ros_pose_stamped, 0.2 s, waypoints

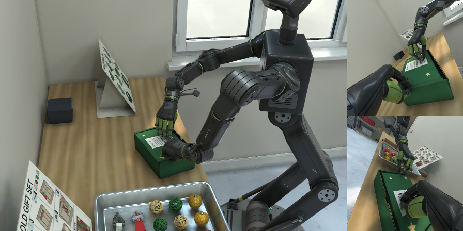R 448 144 890, -1 24 -97, 12 96 24, 0, tips 18 44 122, 21 58 126, 4 57 125, -13 58 122, -28 60 109. L 409 308 891, 24 -33 -91, -75 53 -39, 4, tips 15 -37 124, 24 -56 125, 7 -56 126, -10 -40 66, -22 -39 60. Base. Camera 234 1507 1791, 12 -85 -51, -99 -16 2
right_pose: {position: {x: 0.4480, y: 0.1444, z: 0.8896}, orientation: {x: -0.057, y: -0.991, z: -0.121, w: 0.012}}
right_gripper: {position: 0.0000}
right_thumb: {thumb_x: 0.0180, thumb_y: 0.0439, thumb_z: 0.1220}
right_index: {index_x: 0.0213, index_y: 0.0578, index_z: 0.1258}
right_middle: {middle_x: 0.0035, middle_y: 0.0572, middle_z: 0.1249}
right_ring: {ring_x: -0.0126, ring_y: 0.0579, ring_z: 0.1217}
right_little: {little_x: -0.0275, little_y: 0.0602, little_z: 0.1093}
left_pose: {position: {x: 0.4092, y: 0.3076, z: 0.8914}, orientation: {x: -0.439, y: 0.873, z: -0.209, w: 0.035}}
left_gripper: {position: 0.0039}
left_thumb: {thumb_x: 0.0147, thumb_y: -0.0375, thumb_z: 0.1243}
left_index: {index_x: 0.0235, index_y: -0.0564, index_z: 0.1251}
left_middle: {middle_x: 0.0069, middle_y: -0.0565, middle_z: 0.1257}
left_ring: {ring_x: -0.0100, ring_y: -0.0401, ring_z: 0.0658}
left_little: {little_x: -0.0216, little_y: -0.0392, little_z: 0.0598}
base: {forward: 0.0000, left: 0.0000, turn_left: 0.000}

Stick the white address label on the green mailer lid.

right_pose: {position: {x: 0.4580, y: 0.1322, z: 0.8827}, orientation: {x: -0.057, y: -0.991, z: -0.117, w: 0.011}}
right_gripper: {position: 0.0123}
right_thumb: {thumb_x: 0.0121, thumb_y: 0.0294, thumb_z: 0.1259}
right_index: {index_x: 0.0213, index_y: 0.0575, index_z: 0.1257}
right_middle: {middle_x: 0.0035, middle_y: 0.0571, middle_z: 0.1249}
right_ring: {ring_x: -0.0126, ring_y: 0.0580, ring_z: 0.1217}
right_little: {little_x: -0.0277, little_y: 0.0603, little_z: 0.1094}
left_pose: {position: {x: 0.4062, y: 0.3084, z: 0.8823}, orientation: {x: -0.442, y: 0.874, z: -0.201, w: 0.027}}
left_gripper: {position: 0.0023}
left_thumb: {thumb_x: 0.0148, thumb_y: -0.0375, thumb_z: 0.1248}
left_index: {index_x: 0.0235, index_y: -0.0562, index_z: 0.1250}
left_middle: {middle_x: 0.0062, middle_y: -0.0534, middle_z: 0.1255}
left_ring: {ring_x: -0.0100, ring_y: -0.0402, ring_z: 0.0662}
left_little: {little_x: -0.0210, little_y: -0.0392, little_z: 0.0597}
base: {forward: 0.0000, left: 0.0001, turn_left: 0.001}
